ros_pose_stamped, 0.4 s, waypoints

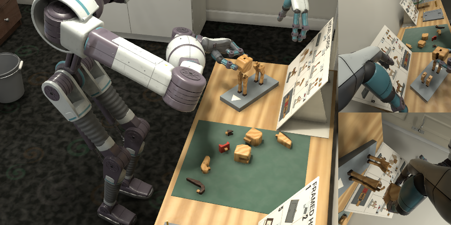R 577 155 170, 89 -40 -21, 41 91 -1, 30, tips 21 24 153, 22 91 155, 9 56 78. L 715 337 249, -21 -10 -97, -66 75 6, 119, tips 21 14 152, 30 -130 154, 6 -130 154. Camera 1038 -1330 1290, -35 66 -66, 91 41 -7
right_pose: {position: {x: 0.5773, y: 0.1547, z: 0.1695}, orientation: {x: 0.159, y: 0.761, z: -0.137, w: 0.614}}
right_gripper: {position: 0.0297}
right_thumb: {thumb_x: 0.0213, thumb_y: 0.0236, thumb_z: 0.1531}
right_index: {index_x: 0.0217, index_y: 0.0915, index_z: 0.1549}
right_middle: {middle_x: 0.0090, middle_y: 0.0559, middle_z: 0.0783}
left_pose: {position: {x: 0.7152, y: 0.3372, z: 0.2488}, orientation: {x: 0.352, y: -0.929, z: 0.011, w: 0.115}}
left_gripper: {position: 0.1190}
left_thumb: {thumb_x: 0.0214, thumb_y: 0.0136, thumb_z: 0.1519}
left_index: {index_x: 0.0299, index_y: -0.1296, index_z: 0.1536}
left_middle: {middle_x: 0.0058, middle_y: -0.1301, middle_z: 0.1545}

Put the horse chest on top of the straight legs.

right_pose: {position: {x: 0.5759, y: 0.1552, z: 0.1549}, orientation: {x: 0.166, y: 0.732, z: -0.136, w: 0.646}}
right_gripper: {position: 0.0136}
right_thumb: {thumb_x: 0.0234, thumb_y: 0.0503, thumb_z: 0.1472}
right_index: {index_x: 0.0253, index_y: 0.0647, index_z: 0.1488}
right_middle: {middle_x: 0.0090, middle_y: 0.0560, middle_z: 0.0782}
left_pose: {position: {x: 0.7152, y: 0.3361, z: 0.2487}, orientation: {x: 0.353, y: -0.929, z: 0.011, w: 0.115}}
left_thumb: {thumb_x: 0.0214, thumb_y: 0.0135, thumb_z: 0.1519}
